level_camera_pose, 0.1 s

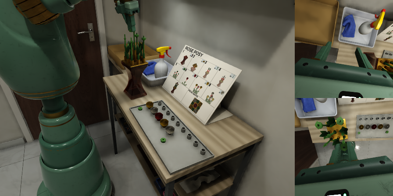R -73 195 936, 13 99 9, 58 0 -81, 20. L -119 232 1295, 34 93 16, 42 0 -91, 70. Base. Camera 1393, 1 53 84, 100 -1 0
R482549484513599509558500419020 L470558574534593516542500409070 B500500500

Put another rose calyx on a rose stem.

R481550485513599509559500419000
